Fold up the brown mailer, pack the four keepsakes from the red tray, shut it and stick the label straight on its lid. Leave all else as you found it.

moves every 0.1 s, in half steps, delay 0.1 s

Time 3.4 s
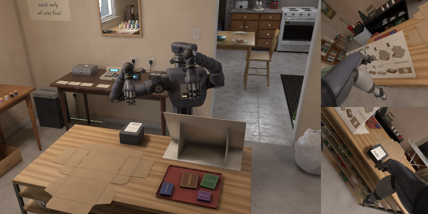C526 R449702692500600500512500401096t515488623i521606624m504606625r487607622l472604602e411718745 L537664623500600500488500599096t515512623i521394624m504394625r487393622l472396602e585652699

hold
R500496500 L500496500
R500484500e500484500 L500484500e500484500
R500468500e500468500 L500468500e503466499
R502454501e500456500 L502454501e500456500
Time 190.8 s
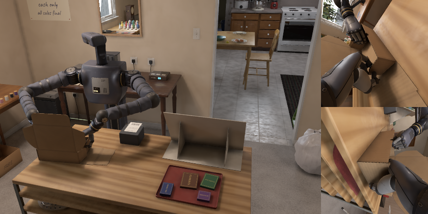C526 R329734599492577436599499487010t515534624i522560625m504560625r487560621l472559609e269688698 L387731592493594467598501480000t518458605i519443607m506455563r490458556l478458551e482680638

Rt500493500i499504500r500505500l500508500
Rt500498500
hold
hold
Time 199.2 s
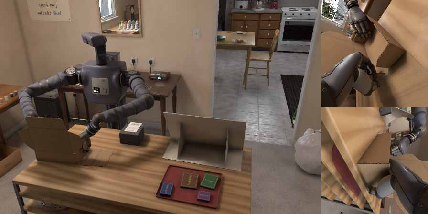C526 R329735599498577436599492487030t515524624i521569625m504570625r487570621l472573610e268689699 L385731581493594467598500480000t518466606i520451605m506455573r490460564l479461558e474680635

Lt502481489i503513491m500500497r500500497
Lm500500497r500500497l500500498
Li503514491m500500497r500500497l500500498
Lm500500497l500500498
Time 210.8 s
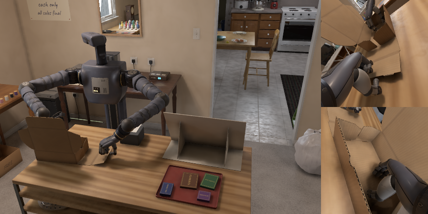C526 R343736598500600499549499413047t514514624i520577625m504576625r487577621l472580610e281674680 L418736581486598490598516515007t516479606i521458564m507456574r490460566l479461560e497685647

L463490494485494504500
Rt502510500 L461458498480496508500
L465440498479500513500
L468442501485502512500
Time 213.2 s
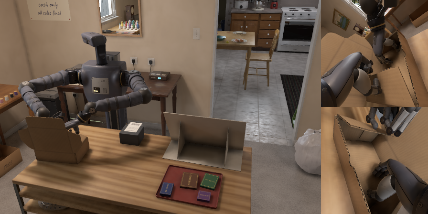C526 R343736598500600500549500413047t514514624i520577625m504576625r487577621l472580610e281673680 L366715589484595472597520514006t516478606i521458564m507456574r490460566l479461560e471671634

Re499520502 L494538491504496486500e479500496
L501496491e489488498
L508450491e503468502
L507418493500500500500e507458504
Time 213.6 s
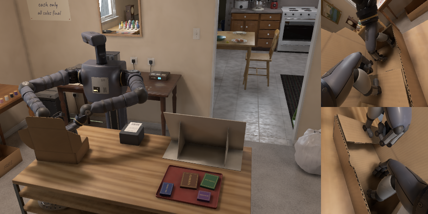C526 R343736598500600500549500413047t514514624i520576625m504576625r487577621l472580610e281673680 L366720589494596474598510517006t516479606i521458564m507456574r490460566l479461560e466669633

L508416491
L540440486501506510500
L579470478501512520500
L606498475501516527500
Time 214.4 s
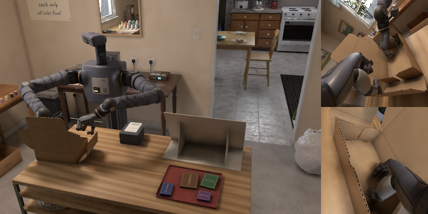C526 R343736598500600500549500413047t514514624i520576625m504576625r487577621l472580610e281673680 L392704585469592475594533503006t516479606i521458564m507456574r490460566l479461560e491676642

L595546479501520532500
L595550479499520531500
L588546479500518529500
L554530483499510519500
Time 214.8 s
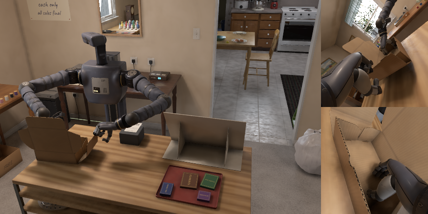C526 R343736598500600500549500413047t514514624i520576625m504576625r487577621l472580610e281673680 L412711583446582481584554490006t516479606i521458564m507456574r490460566l479461560e501690651

L517514489501504506500
L497506493
hold
hold
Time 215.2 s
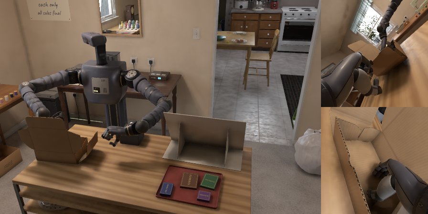C526 R343736598500600500549500413047t514514624i520576625m504576625r487577621l472580610e281673680 L419714582438577484578561486006t516479606i521458564m507456574r490460566l479461560e501694653

L497506493
L496508492
L495510489
L495510489
L497508491
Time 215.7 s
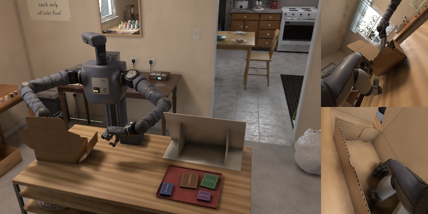C526 R343736598500600500549500413047t514514624i520576625m504576625r487577621l472580610e281673680 L419715581438577484579560486006t516479606i521458564m507456574r490460566l479461560e500695652

hold
hold
L497506493
Lt501502504i499505512m499500504r500501501
Lt501510513i500499540m499497520r500504511l501501504
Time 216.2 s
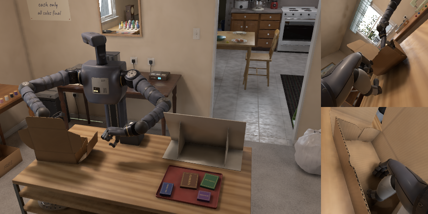C526 R343736598500600500549500413047t514514624i520576625m504576625r487577621l472580610e281673680 L419715581438577484579560486006t516479606i521459564m506456575r490460566l479461560e500695652

Lt501523517i501469558m498475542r498489539l501500525
Lt500528511i499437544m498452542r496460552l497476545
Lt499522503i501443518m499444526r497435538l492442538
Lt498510499i501468500m500468509r500453515l493439514
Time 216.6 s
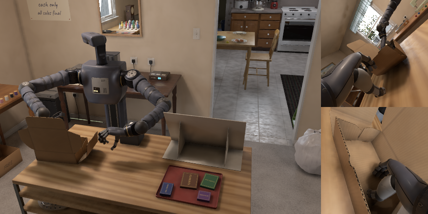C526 R343736598500600500549500413047t514514624i520576625m504576625r487577621l472580610e281673680 L419715581438577484579560486072t517506624i520416627m504421623r487436618l477449600e500695652

Lt498503499i500487497m500483500r501477500l497465497
Lt499501500i500495498r501489498l500488495
Ll500494497
Lr500495499
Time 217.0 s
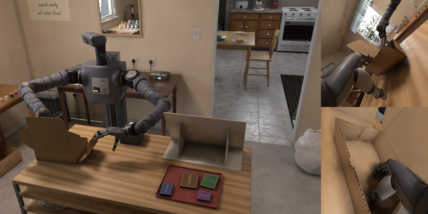C526 R343736598500600500549500413047t514514624i520576625m504576625r487577621l472580610e281673680 L419715581438577484579560486096t515512623i521395624m504395625r488396622l472399604e500695652

hold
L496506492t500496501i500507501m500504500r500504500l500503502
L490516493t500488501i500517501m500512500r500512500l500509505
L484526494t500485501i500515501m500512500r500512500
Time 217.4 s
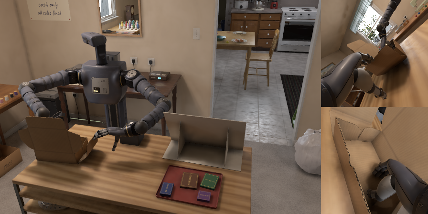C526 R343736598500600500549500413047t514514624i520576625m504576625r487577621l472580610e281673680 L418716581438577484579560486096t515509624i521400625m504397625r488397622l472398603e500695652

L479536496t499487500i500513500m500512500r500511500l501509504
L473538497t499488500i500513500m500512500r500512500l501510503
L457534500t500487500i500511500m500512500r500512500l500511502
L440520503t500489500i500505500m500512500r500512500l500512501
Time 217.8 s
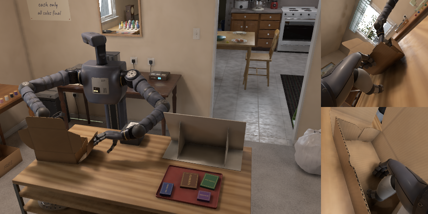C526 R343736598500600500549500413047t514514624i520576625m504576625r487577621l472580610e281673680 L414722582438577484579560486059t515491624i521420625m504414625r488414622l473412609e498698652

L423494507501502491500t500497500i500503500m500505500r500505500l500504500
L411472511501504481500t500498500i500501500m500504500r500504500l500504500
L403468512502504472500t500498500i500502500m500501500e460448456
L403480512507504468500t501491499i500505500m500503500e449442454
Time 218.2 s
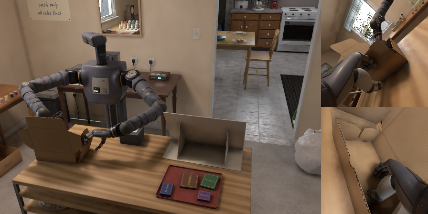C526 R343736598500600500549500413047t514514624i520576625m504576625r487577621l472580610e281673680 L397719585445582485583553485045t515484625i521425625m504423625r488422622l473420609e492697647

L430492508507502471500t501484497i500507499m500505499e455450463
L460502502504500476500t500501500i501495501m501500500
L476510501503500478500i501489501m500498500
L477510499503502478500i501487502
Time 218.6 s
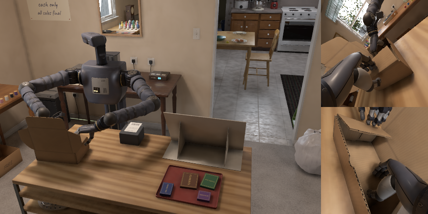C526 R343736598500600500549500413047t514514624i520576625m504576625r487577621l472580610e281674680 L386717588462592488592536486034t515477624i521430625m504425625r488423622l472421609e484686639

L474514499504504472500i501491501
L471520500506504466500
L474532499504506469500t500501500i500498500
L481542497503506478500
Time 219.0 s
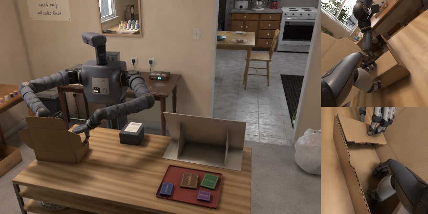C526 R343736598500600500549500413047t514515624i520576625m504576625r487577621l472580610e281674680 L381719589482598492597516484045t515482624i522419626m504424625r488423622l472421609e475680635

L492548494503504485500i500503500
L500550493504502491500i500504500m500500501e485506497
L510550492502500494500t500496500i500501500r500503500l500503500
L513544492501500496500t500492499i499502499m500502500
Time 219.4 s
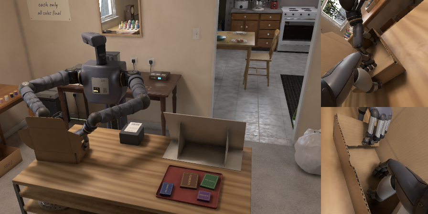C526 R343736598500600500549500413047t514515624i520576625m504576625r487577621l472580610e281673680 L381728590492599494598507481045t515483624i521422626m504423625r488423622l472422609e468680633

L510528492t500501500m500501500r500499500l500499500
L503514492i500503500r500498500
hold
hold
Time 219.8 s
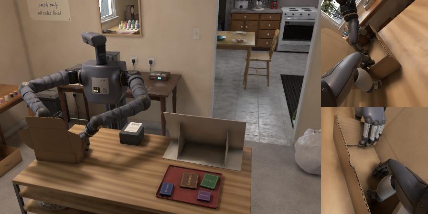C526 R343736598500600500549500413047t514515624i520576625m504576625r487577621l472580610e281673680 L382732590493600494598506481043t515482624i521423625m504424625r488424622l472422610e469682634

L504514498506500499500t500496500i500501500r500505500l500503500
L507522500508500498500t500495500i500499500l500504500
L506522499t500495500r500505500
L503518495t500496500r500500499l500504500
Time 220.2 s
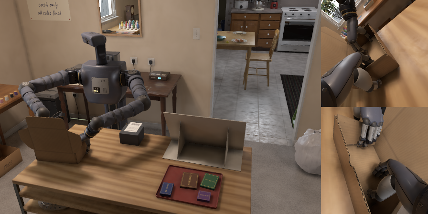C526 R343736598500600500549500413047t514515624i520576625m504576625r487577621l472580610e281673680 L383734590493600497598506481040t515479624i521423625m504424625r488426622l472425610e469683634

L504516493t500496500l500504500
L504514493t500496500l500505500
L504512493t500496500r500500501l500505500
L504512493t500497500m500501500r500499501l501500500
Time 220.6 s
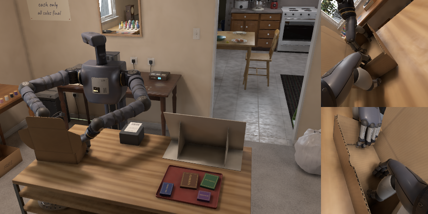C526 R343736598500600500549500413046t514515624i520577625m504576625r487577621l472580610e281673680 L384735591493600497598506481036t515474624i521422625m504423625r487425621l472429610e470684634

L506510492t500497500
Lt500497500
Lt500497500m500501500
Lt500497500l500500499
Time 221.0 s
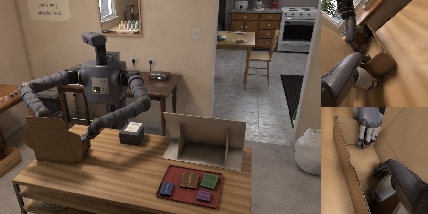C526 R343736598500600500549500413046t514515624i520577625m504576625r487577621l472580610e281673680 L384736591493600496598506481033t515470624i521422626m504422626r487423622l473428610e470684634

hold
Lt500498500
Lt500497500
hold
Lt499497500
Lt500501500l500499501
R496542502 Lt501489496i500508499m500505499r500503499
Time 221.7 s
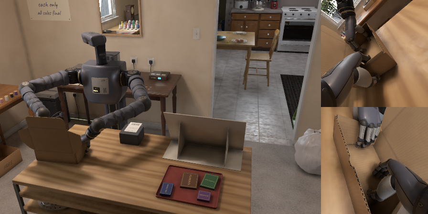C526 R343736598500600500549500413046t514515624i520577625m504576625r487577621l472580610e281673680 L384736591493600497598506481029t515466625i521422626m504422626r487423622l472427609e470684634

R494524501 Lt503476490i500515498m500509498r500504499
R494502501 Lt504469485i499519496m501511497r500505499l500502500
R497480501 Lt503472486r500505499
R507458500497500498500e498476503 Li499518496m500510497r500505499e498498499
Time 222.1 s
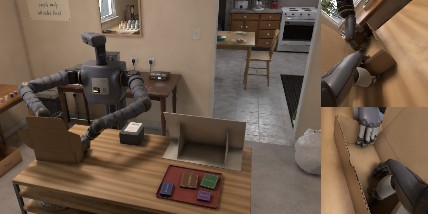C526 R342736599500600501549501413040t515521624i521576625m504576625r487577621l472580610e280673680 L385736590493600497598506481020t516460623i521425625m504425625r487425621l472427610e470684634

R542454499486504496500t499495501i500502501m500501501 Lm500510497r500505499l501502500
R575462499476506496500
R582464504470508494500 Ll500501500
R569460508467508492500i500501500
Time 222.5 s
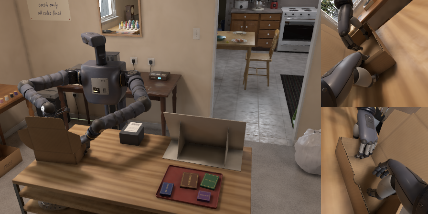C526 R353727598502599488546489412045t515517625i521577626m504577625r487577621l472580610e281669679 L385736590493600498598506481018t516459622i521426625m504426625r487426621l473428610e470684634

R556460513465508491500
R549462516463510490500
R547464519463510490500
R545466523465508491500
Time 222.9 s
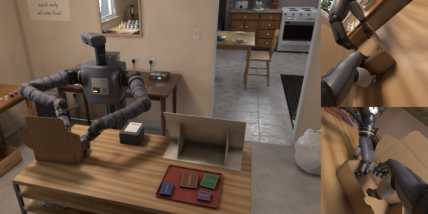C526 R365718600507593463539463415046t515517625i521577626m504577626r487577621l472580610e282674679 L384736590493600498598506481017t516459622i521427625m504427625r487427621l472428610e470684634

R545472526465508491500
R548480529465510491500e521550487
R556492535465510491500
R562502537468508493500
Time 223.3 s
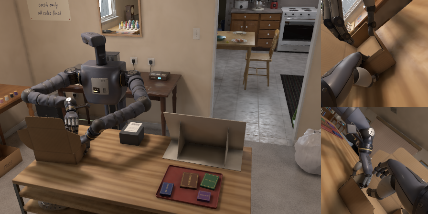C526 R375711605509579440530440426046t515517625i521577626m504577626r487577621l472580610e284684677 L384736590493600498598506481017t516459622i521427625m504427625r487427621l472428610e470684634

R544506524481506497500 Lt503475488i500517496m500509497r501504500l500501500
hold
hold
Lr500505499
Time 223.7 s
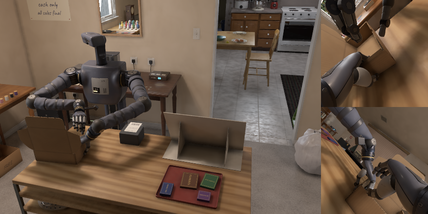C526 R382711609509572431526431432046t515517625i521577626m504577626r487577621l472580610e291693674 L385736590493600498598506481016t516458622i521428625m504428625r488428621l472429610e470684634

hold
hold
hold
R500502500498500499500
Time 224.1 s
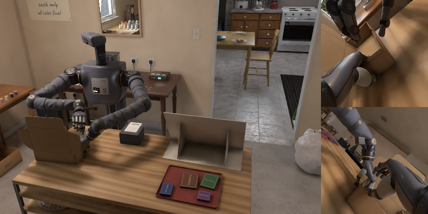C526 R382711609509572431526431432046t515517625i521577626m504577626r487577621l472580610e291693674 L385736590493600498598506481015t516458622i521428625m504428625r488429621l472429610e470684634

hold
hold
hold
Rt505502500i501504500m500501500
Rt530517498i502522498m500512502r500505501
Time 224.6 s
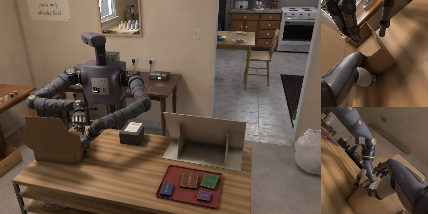C526 R382712609509571430526431433046t515517625i521578626m504577626r487577621l472580610e291693674 L385736590493600498598506481015t516458622i521428625m504428625r488429621l472429610e470684634

Rt549539485i503541490m500533501r499520501l498507498 Li499517496r500505499l500501500
Rt546557468i504553476m500555491r497543494l494520494
Rt517564457i504541475m501552482r496554480l490535483
Rt490551463m501533482r497541477l491533478
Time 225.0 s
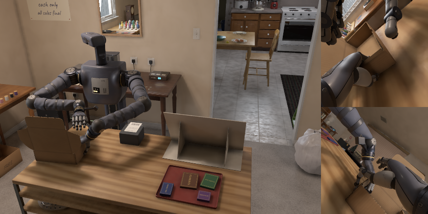C526 R382712609509571430526431433048t572565602i525630610m504625623r485612620l468595606e291693674 L385736590493600498598506481014t516458622i521429625m504429624r487429621l472430610e470684634

Rt484527481i501508492m501514489l495519484
Rt490507497i499499501m500504497l498507493
Rt498493507i493477519m499479513r500493507l499500500
Rt495479512i491445530m499431514r502455521l502481513
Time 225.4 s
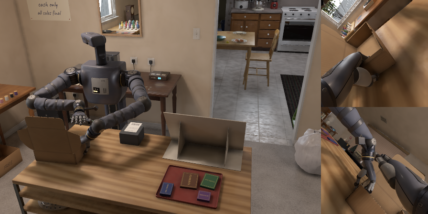C526 R382712609509571430526431433027t558602576i525640600m504646609r483642600l461622587e291693674 L385736590493600498598506481014t516458622i521429625m504429624r487429621l472430610e470684634

Rt484466511i493420522m501405480r505412502l510438512
Rt471458501i497436507m503428452r507415462l515423482
Rt471463493i500466498m502471456r505452447l512446460 Lt502476488r501505499
Rt482478493l508482465
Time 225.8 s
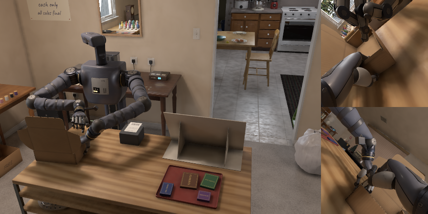C526 R382712609509571430526431433000t535561587i516557627m506545586r489544587l472545586e291693674 L385736590493600498598506481014t516458622i521429625m504429624r487429621l472430610e470684634

R498500499t492490497i500496499m500499494l503498485
Rt496498498r500500497l501500495
R502508489t498498499i500496499
R509520475
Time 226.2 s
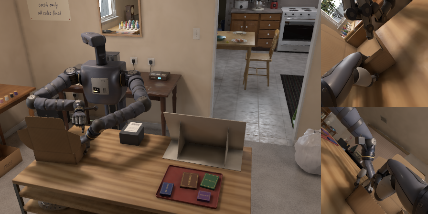C526 R382712609509571430526431433000t522545582i517550625m506543574r490541566l477539560e291693674 L385736590493600498598506481014t515458622i521430625m504429624r488430621l472430610e470684634

R511528473t499499499
R507526486500498500500i500499500e507506497
R499522497t500500499
R497520501
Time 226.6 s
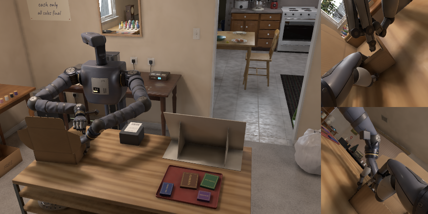C526 R384717605509571431527431433000t521544581i517548625m506543574r490541566l478539560e293695673 L385736590493600498598506481013t515458622i521430625m504429624r488430621l472430610e470684634

R498522499
R500522500
R501528498 Lt502476489m500506499r500505498l500501500
R502534497
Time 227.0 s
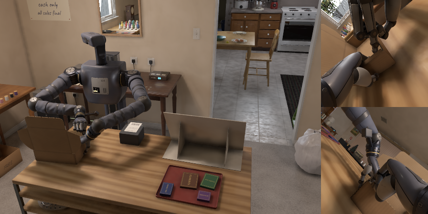C526 R384719605510570429526430434000t521544580i517550625m506543574r490541566l478539560e293697674 L385736590493600497598506482011t515458622i520432625m504431624r488431621l472430610e470684634

R502534494 L498504499501500498500t503476489r500504499l501502499
Lt504475488i500512496m500504499l501503499
Lm500504499r500501501
Ri501494498 Lt504476488i500511497
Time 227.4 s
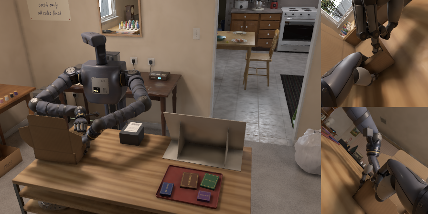C526 R384720606510569429526429435000t521544580i516553626m506543574r490541566l478539560e293699674 L385736590494600497598506482005t514455622i520436623m504435623r488435620l473433609e470684634

Ri501493498 Lr500502500
R498520489i501492498 Lt504475488r500503499
R499506490506504502500i501491497
R501494491i502490497e508484488 Lm501504499
